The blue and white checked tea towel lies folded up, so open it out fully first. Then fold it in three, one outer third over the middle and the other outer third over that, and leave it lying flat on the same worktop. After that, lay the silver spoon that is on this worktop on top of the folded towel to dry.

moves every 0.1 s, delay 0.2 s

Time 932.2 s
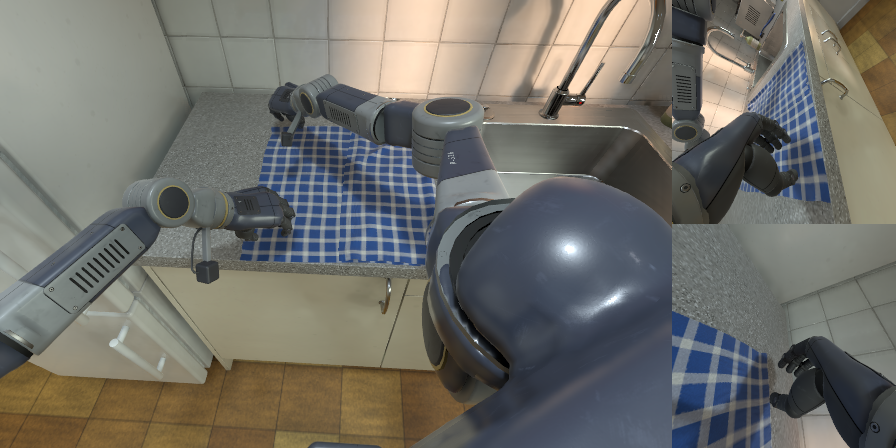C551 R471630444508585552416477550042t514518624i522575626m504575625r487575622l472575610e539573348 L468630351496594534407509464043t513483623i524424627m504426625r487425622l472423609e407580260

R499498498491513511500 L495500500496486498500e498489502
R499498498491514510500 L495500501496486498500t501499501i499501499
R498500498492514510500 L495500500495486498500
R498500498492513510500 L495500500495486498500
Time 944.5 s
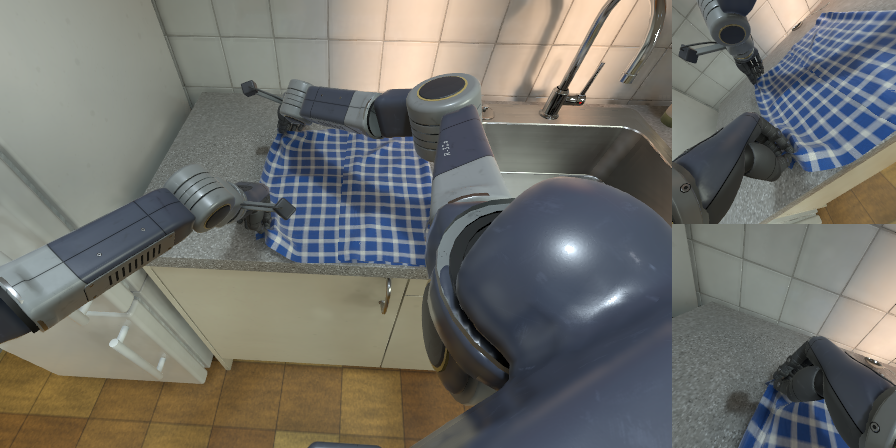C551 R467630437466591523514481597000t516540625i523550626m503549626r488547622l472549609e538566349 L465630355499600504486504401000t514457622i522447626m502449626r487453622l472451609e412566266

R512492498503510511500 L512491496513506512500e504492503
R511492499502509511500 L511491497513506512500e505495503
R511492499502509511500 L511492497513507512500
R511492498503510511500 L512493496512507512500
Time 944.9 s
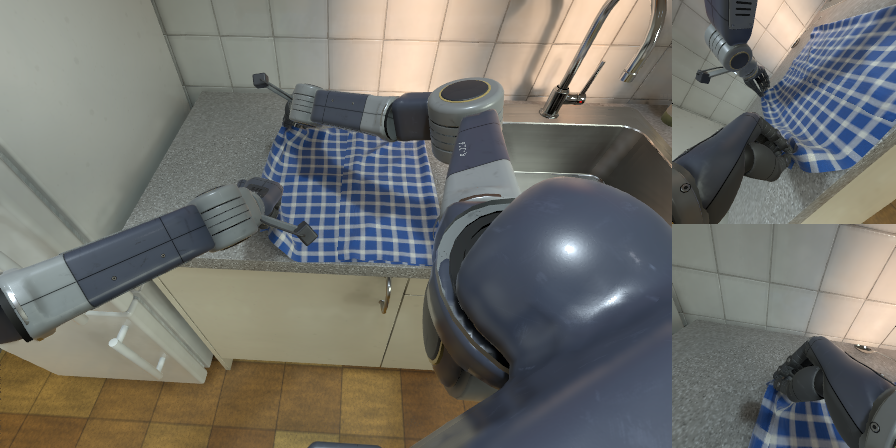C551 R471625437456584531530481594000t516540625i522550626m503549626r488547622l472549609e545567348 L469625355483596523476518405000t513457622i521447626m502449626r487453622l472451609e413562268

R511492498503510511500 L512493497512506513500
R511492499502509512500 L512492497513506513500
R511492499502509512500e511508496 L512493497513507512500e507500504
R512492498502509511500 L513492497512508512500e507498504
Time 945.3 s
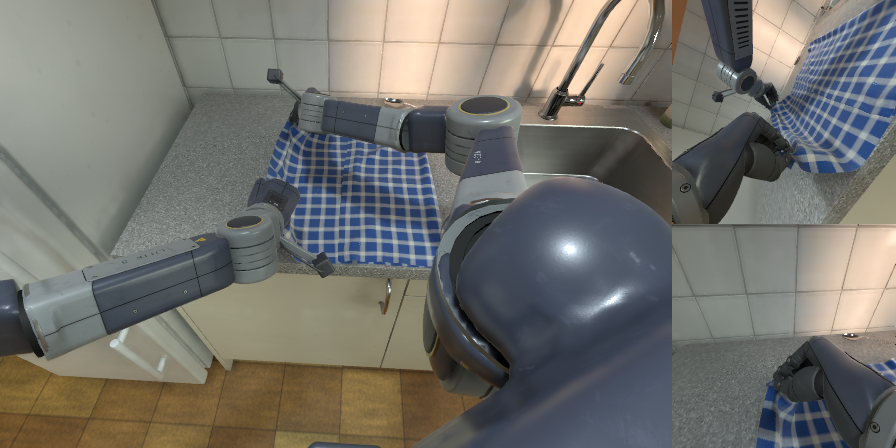C551 R476622437448575541546484587000t516540625i522550626m503549626r488547622l472549609e551572346 L473623355469585542463530412000t513457622i520447626m502449626r487453622l472451609e415563269

R513490498501509510500 L513491497510508513500e507495504
R515489498500508511500 L515491497508510513500e507491504
R517489498500507511500 L516490497507511513500
R518489499499507511500 L517489497506512513500
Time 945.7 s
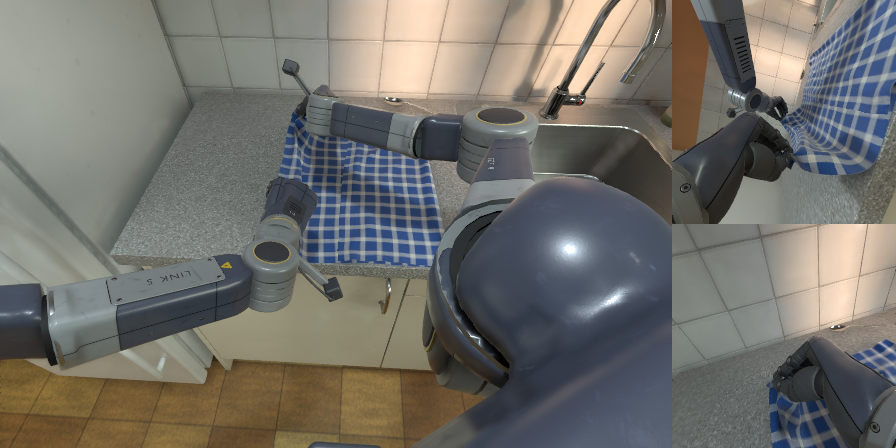C551 R481617437442564551560491580000t516540625i522550626m503549626r488547622l472549609e556574344 L479617354461569560447536423000t513457622i520447626m502449626r487453622l472451609e419562271

R518489499499507511500 L518490497505512513500
R518489498499507511500 L517489498505512513500
R518489498499508511500e512502493 L516490497506512513500
R518489498499508511500e511501493 L517490497506512513500
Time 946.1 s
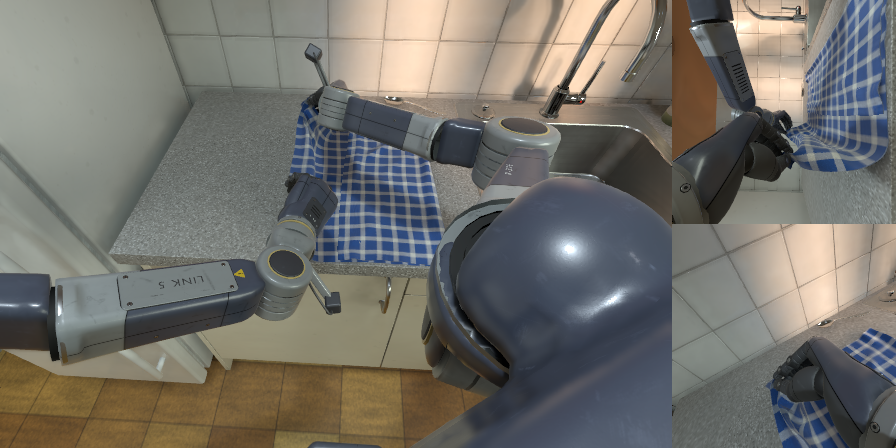C551 R488611438438554556569503573000t516540625i522550626m503549626r488547622l472549609e562577341 L486612354460555573428530438000t513457622i520447626m502449626r487453622l472451609e422557273

R518489498499507511500e511505492 L517491497505512513500
R518490498499507511500e509515490 L517490497506512513500
R517491498500507511500e506517491 L517492497506512513500
R518493498500507510500e506516490 L516493498506512513500
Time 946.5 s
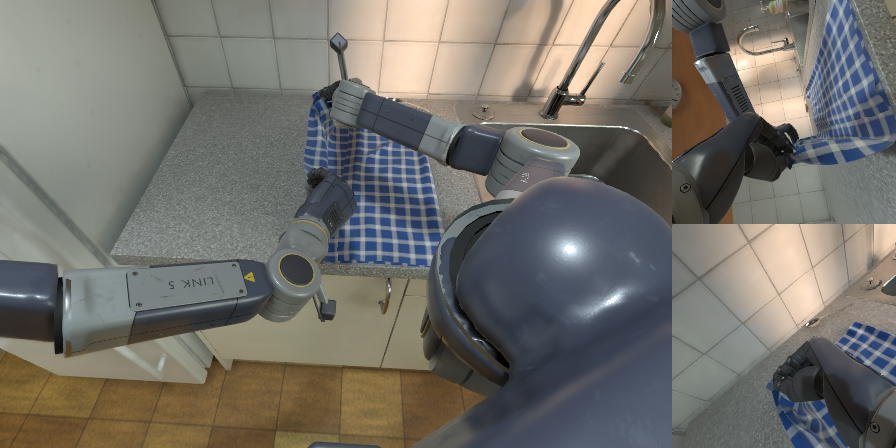C551 R497607438436545563575516564000t516540625i522550626m503549626r488547622l472549609e567579337 L494607354465541584413518454000t513457622i520447626m502449626r487453622l472451609e425552274

R520495498499507511500e505520488 L518496498505512513500
R526500498498506513500e508522484 L525500497504511513500
R533506499498504515500e514518480 L531505498503509513500
R539513499498502516500e519515476 L536512498501507513500
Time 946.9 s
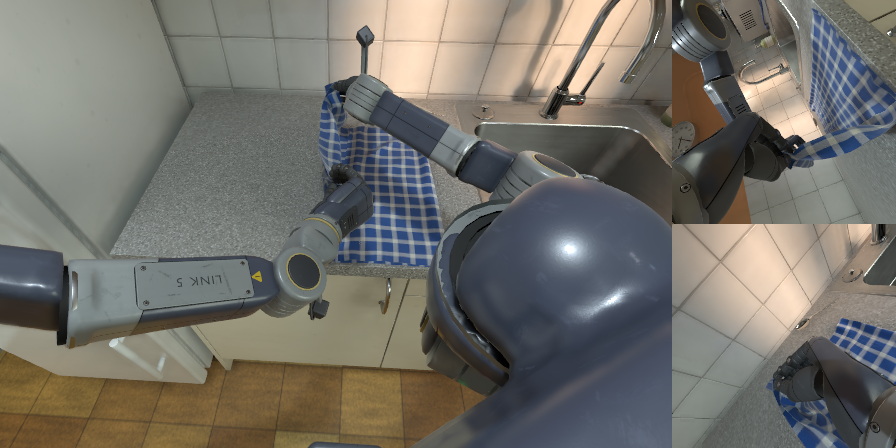C551 R505603438437535569578530556000t516540625i522550626m503549626r488547622l472549609e570587333 L502603354474527593404503472000t512457622i520447626m502449626r487453622l472451609e429547274

R540517498498500516500e519513476 L536517498501506512500e530511508
R535517498498500514500e515509480 L532517498500505510500e524516506
R528515498498500511500e512505484 L526515498500504508500e520515505
R524514498499500509500e510502487 L523513497501504507500e519513503
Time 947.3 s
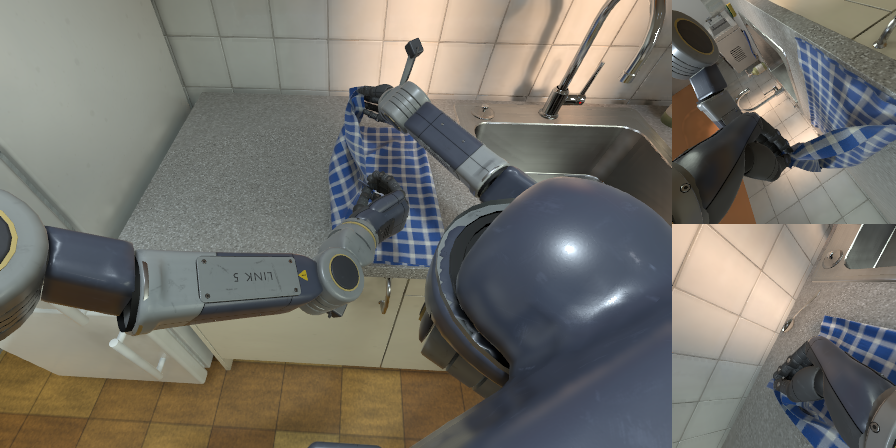C551 R518607438433524571572547552000t516540625i523550626m503549626r488547622l472549609e577594323 L515607354480520596402486483000t512457622i520448626m502449626r487453622l472451609e442547278

R520511498499501508500 L519511497500503506500e517509502
R511505499 L511505498500502503500e510504501
hold
hold
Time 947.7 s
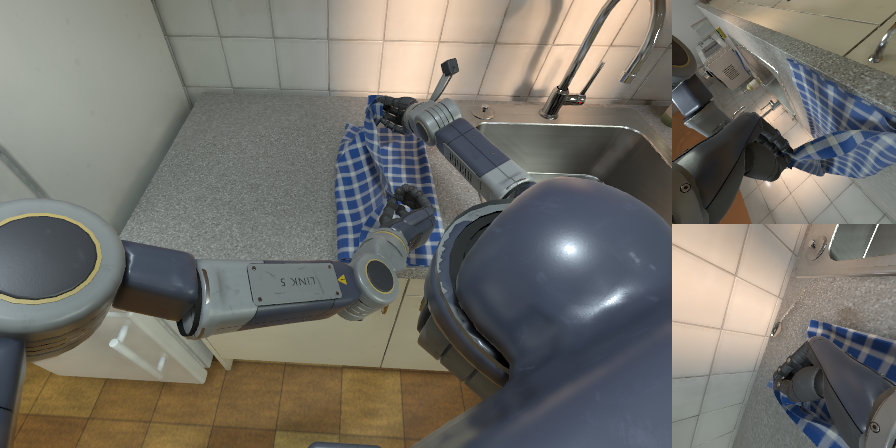C551 R531613437430513571562561550000t516540625i523550626m503549626r488547622l472549609e581595317 L527613354484517597404473489000t512457622i520448626m502449626r487453622l472451609e450553279

hold
hold
R500500498
hold
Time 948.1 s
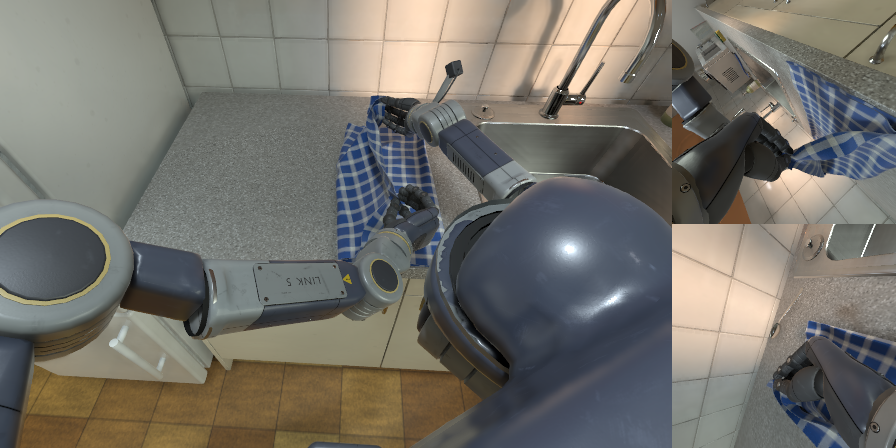C551 R532613438430513571562561550000t516540625i523550626m503549626r488547622l472549609e582595317 L528613354484517597404473489000t512457622i520448626m502449626r487453622l472451609e451553279

hold
hold
hold
R509507500501500502500 L509508498500498502500
R519514500501500504500 L518516497501497504500e526515501
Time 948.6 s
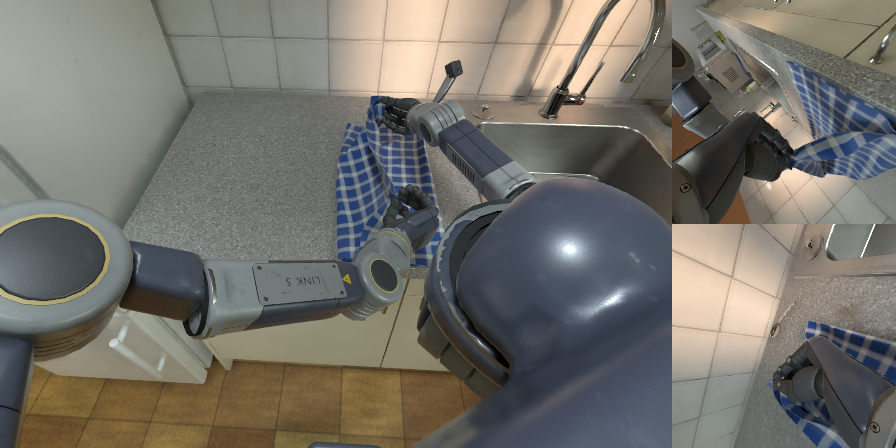C551 R532614437430513571562561550000t516540625i523550626m503549626r488547622l472549609e582595317 L528613354484517597404473489000t512457622i520448626m502449626r487453622l472451609e450553279

R525518500501501505500 L524521496501496505500e529523500
R524518501501501504500e503501495 L524521497501496506500e531523497
R521517500501501504500e506493497 L522520497502496506500e533519495
R518515499502501504500 L519518497502496505500
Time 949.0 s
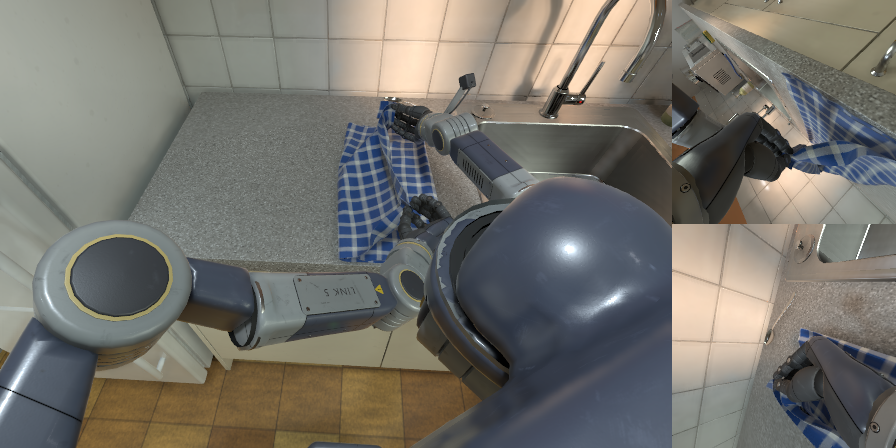C551 R539618438430509571559564550000t516540625i523550626m503549626r488547622l472549609e583596315 L534619353480516597406469485000t512457622i520448626m502449626r487453622l472451609e459558279

R517513499502501503500 L517516497501497504500e526520493
R515512499501501503500 L514513497501497504500e520522493
R513510499 L512513498501497504500
R510509499500501502500 L511512498501498503500
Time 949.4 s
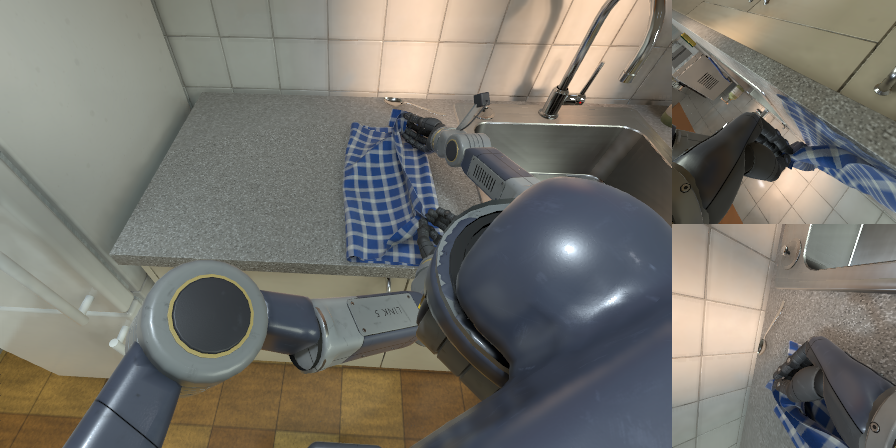C551 R548626439431503572556566551000t516540625i523550626m503549626r488547622l472549609e585593314 L544627353472511595410461478000t512456622i520448626m502449626r487453622l472451609e472567277

R506506499500500502500 L506507498
hold
L499500499
hold
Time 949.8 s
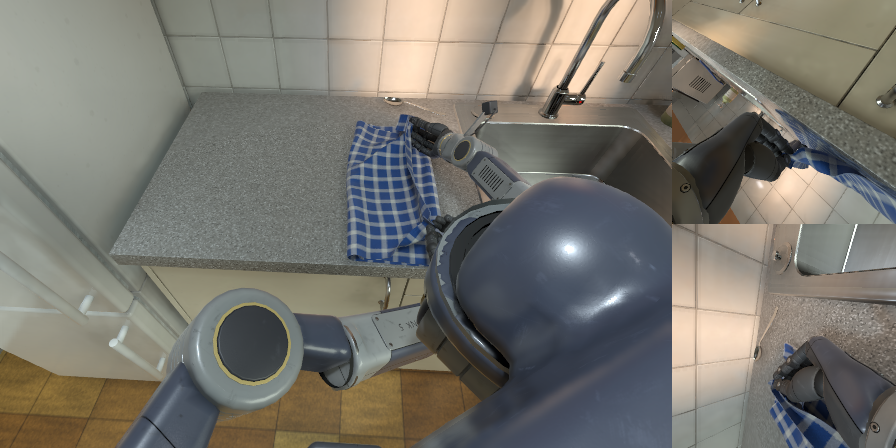C551 R552629439431500573554567551000t516540625i523550626m503549626r488547622l472549609e584596313 L547631352469509595413458476000t512456622i520448626m502449626r487453622l472451609e479573273

hold
hold
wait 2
R500500503500502499500t500517494i498490496m501495498
R501499507499503497500t500513496i498492497m501496498
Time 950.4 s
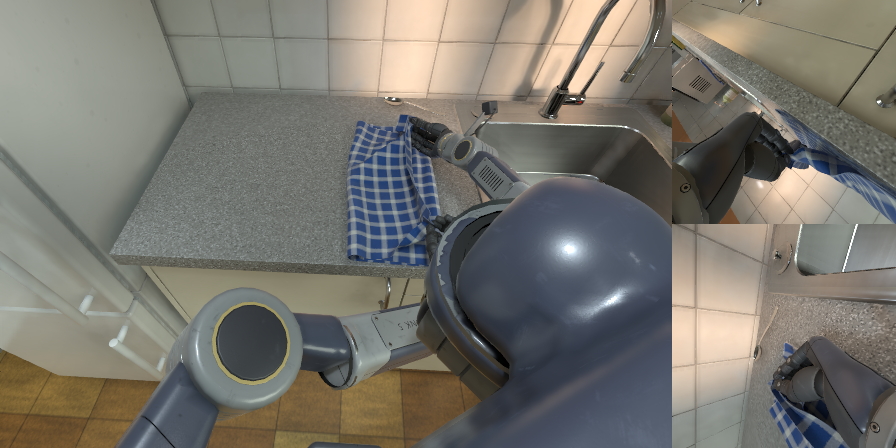C551 R552629439431501573554567551000t516540625i523550626m503549626r488547622l472549609e584597312 L547631352469509595412458476000t512456622i520448626m502449626r487453622l472451609e479573273

R502499509499503497500t500510497i498493498 Lm503511494
R502498510499503497500t500509498i498493498m500497499
R501498510499503497500t500507498i498494498
R501497511499504497500i499494498
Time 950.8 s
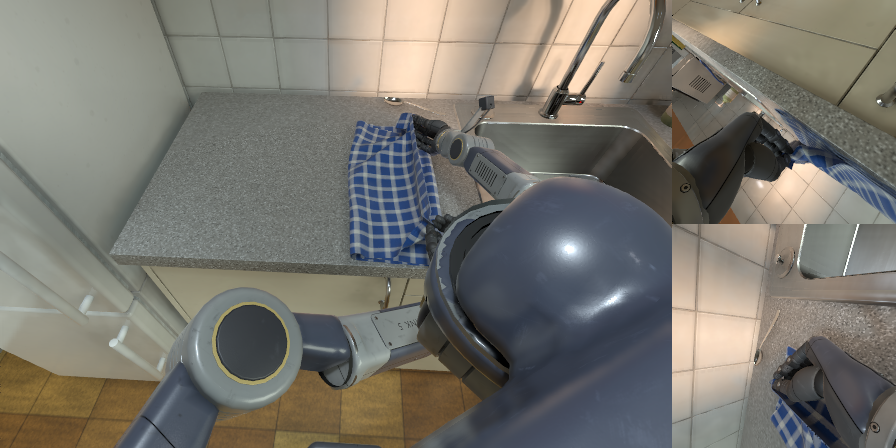C551 R553629442434504575558566548000t516540625i522551626m504549626r488547622l472549609e584592316 L547631353469509595412458476000t512456622i520447626m504449626r487453622l472451609e479573273

R502498511498504497500
R502499509498503497500
R502499506
hold
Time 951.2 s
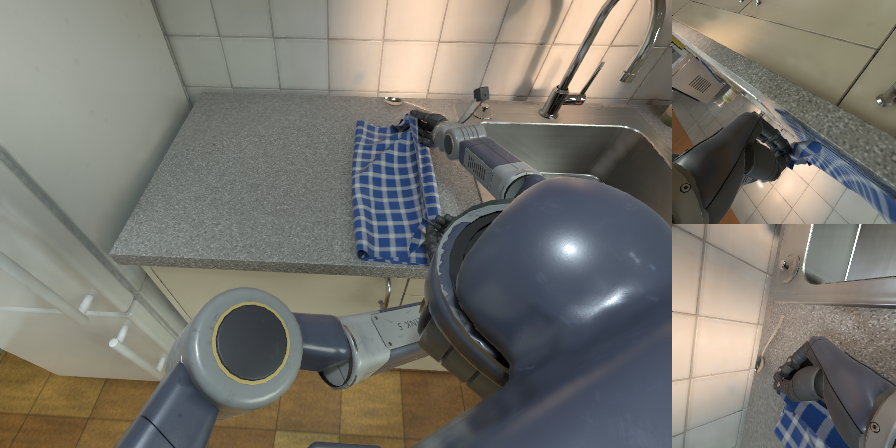C551 R553628447438508578563564544000t515539625i521549625m503548626r488547622l472549609e581591321 L547631353469509595412458476000t513456622i521447626m505448626r487453622l472451609e479573273

R500499500501501500500t500507498
hold
Ri499497499
hold
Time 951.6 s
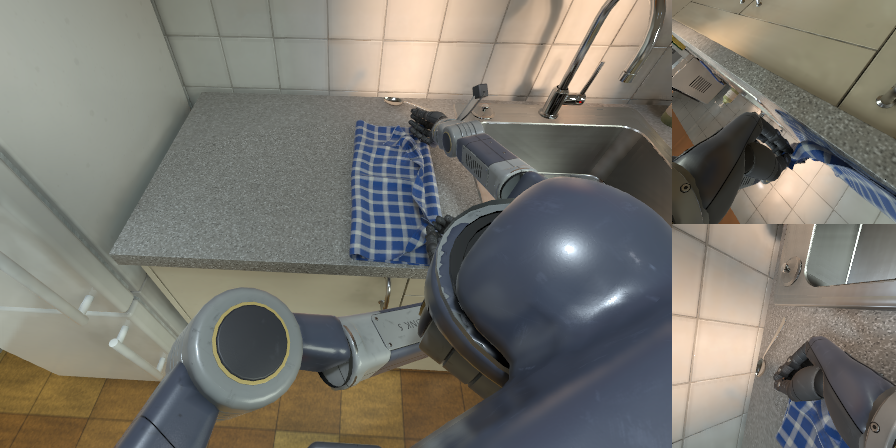C551 R554628448439509579565564542000t515540625i522549625m504547625r488547622l472549609e580591322 L547631352469509595412458476000t513456622i521447626m505448626r487453622l472451609e479573273

Rt500505499
hold
hold
hold
Rt501505498
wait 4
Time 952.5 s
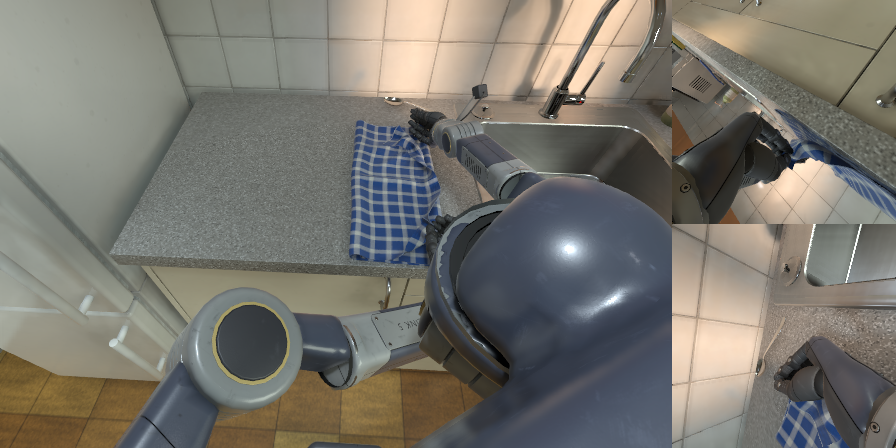C551 R554628448439509579565564542000t515540625i521549625m504547625r488547622l472549609e580591322 L547631352469509595412458476000t513456622i521447626m505448626r487453622l472451609e479573273

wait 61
Lt506473486i498520491m500511494
Lt505486494i499510496m499502497r500493501l498493501
Lt502509501i500491499m499486500r499480502l498484501
Lt502524502i499482500m500481500r499472501l499475500
Lt503527503i499482500m501484499r500481499l501480499
Lt501520502i500484500m501488499r501491498
Lt500507500i500493499r501497499l502495499
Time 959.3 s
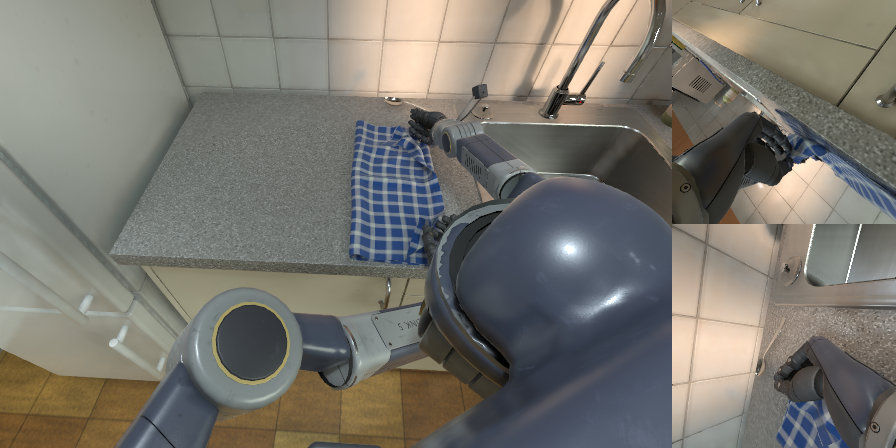C551 R554628448439509579565564542000t515540625i521549625m504547625r488547622l472549609e580591322 L547631352469509595412458476019t515469623i521436626m504434626r486431623l470431610e479573273

Li500497500
Lt500499500
hold
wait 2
L500500497
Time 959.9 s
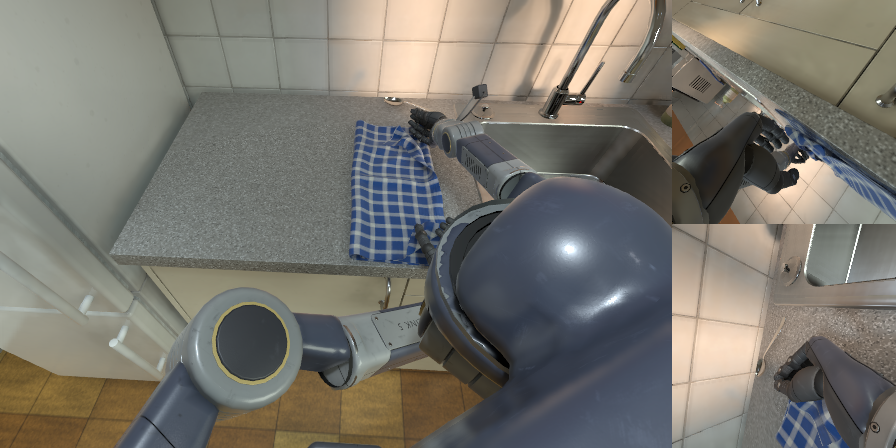C551 R554628448439509579565564542000t515540625i521549625m504547625r488547622l472549609e580591322 L547631352469509595412458476041t515481624i521425626m504425625r487425622l473423609e479573273

L499499492500502500500
L498497486499504498500
L493494478498504497500
L488492473498504495500
L482491470499504493500e468489509
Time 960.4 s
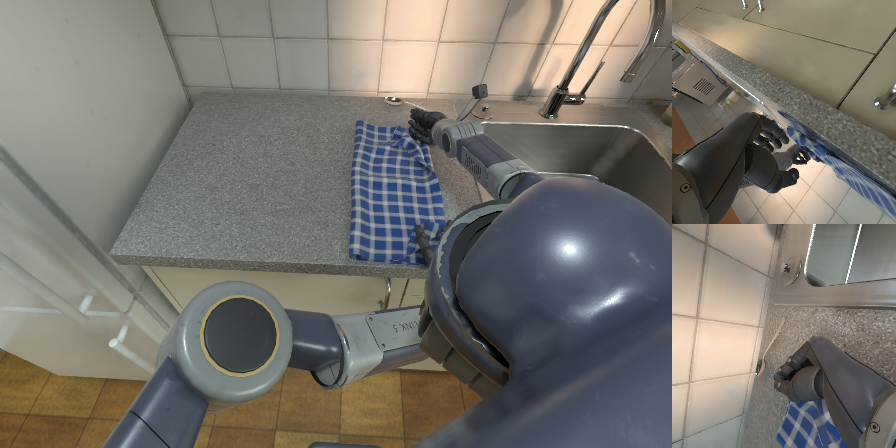C551 R554628448439509579565564542000t515540625i521549625m504547625r488547622l472549609e580591322 L547630349472510596411459479040t515481624i521426626m504425625r487425622l473423609e476572275

L476490471499503491500e462490507
L471490478499502489500e459493505
L468490487500500488500e459496502
L468492491500500489500
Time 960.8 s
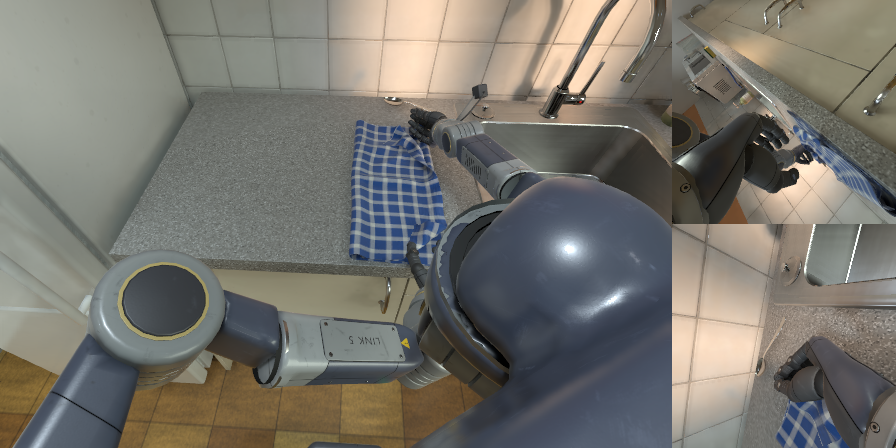C551 R554628448439509579565564542000t515540625i521549625m504547625r488547622l472549609e580591322 L540627337480515597407468485040t515481624i521426626m504425625r487425622l473423609e461567279

L472492492500500490500
L484496494
L495499498
L500500500500499500500
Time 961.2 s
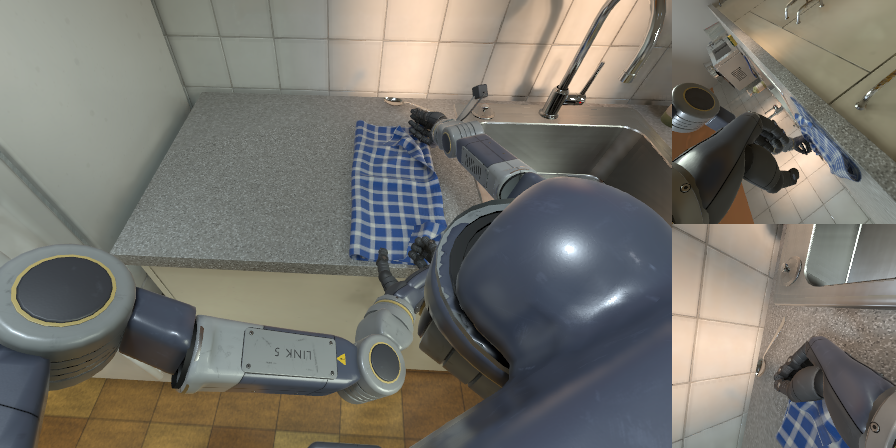C551 R554628448439509579565563542000t515540625i521549625m504547625r488547622l472549609e580591322 L527623333484519597402484487040t515481624i521426626m504425625r487425622l473423609e443566279

hold
L500501498
hold
hold
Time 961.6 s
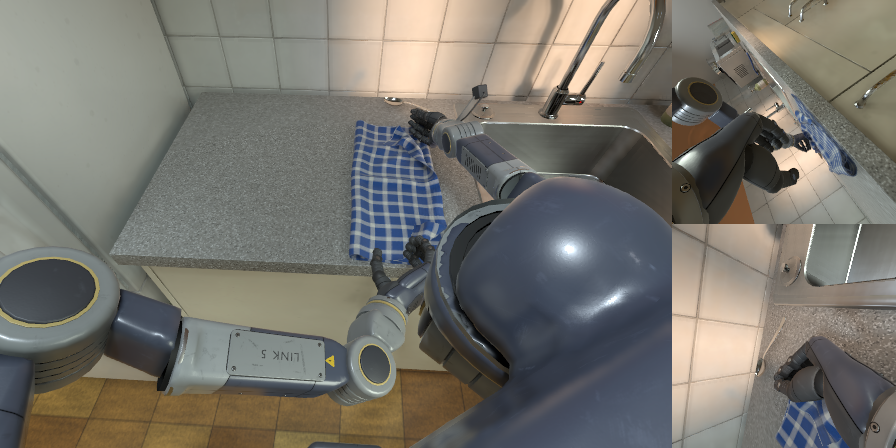C551 R554628448439509579565564542000t515540625i521549625m504547625r488547622l472549609e580591322 L526622333483520597402485486040t515481624i521426626m504425625r487425622l473423609e442566278

hold
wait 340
R499496498500495494500t501504499i500498499m501500500 L488497501497497495500
R499493497500491488500t500496500i501506502m500508501r499509501l498508501 L476493502494494491500
R499491496500489486500t500483500i501518502m499525503r499524502l498523502 L470492502493493489500e472495494
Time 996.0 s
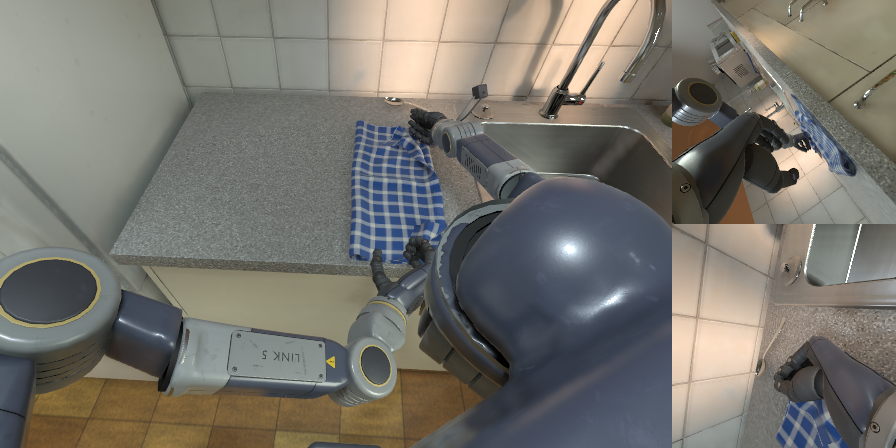C551 R554628448439509579565564542000t515540625i521549625m504547625r488547622l472549609e580591322 L526622333483520597402485486040t515481624i521426626m504425625r487425622l473423609e442566278

R498492496499488486500t501480500i502529501m500526501r498532501l500530500e505483503 L471492502492492489500
R499492497499489486500t500479499i499524499m500519499r500523499 L471492503492492489500
R498493496500489486500i499515498m501511497r501510498 L472492503493492489500
R497493496500488486500m500507499r501503498l501505499 L471493503493492489500
